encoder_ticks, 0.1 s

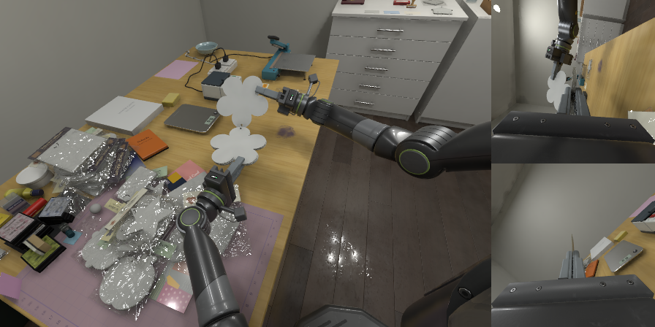R joints 41 -1 44 121 -40 107, 759 -14 982, 69 69 21, 61 -41 -67, 0. L joints 7 11 84 101 -51 3, 568 138 897, 62 -79 2, -2 -4 -100, 7. Torso joints 747. Camera 153 265 1352, 65 -22 -73, -39 -92 -6
2515,2039,2548,3421,1595,3271,0,2130,2173,3006,3202,1464,2084,7,747

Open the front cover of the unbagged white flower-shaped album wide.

2537,2045,2485,3446,1631,3384,0,2129,2174,3006,3207,1464,2080,6,747
